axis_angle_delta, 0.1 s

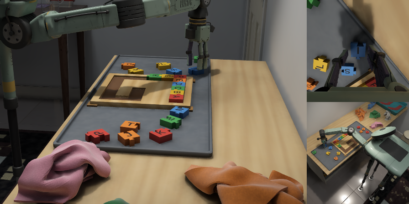R 789 295 48, 0 0 -100, 73 -69 0, 54. Base. Camera 826 -1457 517, -11 93 -34, 99 12 1

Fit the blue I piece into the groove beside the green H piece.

position: 0.0 0.0 -0.9
base: 0.0 0.0 0.0
